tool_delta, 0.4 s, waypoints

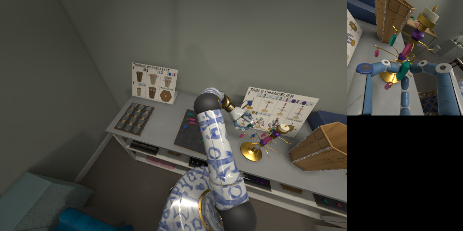R 451 574 363, 72 36 -60, -65 3 -76, 24, tips 0 -22 132, 16 9 132, -18 10 132. Base. Head 20 52. Camera 1607, 0 79 61, 100 0 0

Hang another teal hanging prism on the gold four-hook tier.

R500501504501502499498t500502499i500500500m502499500 B500500500
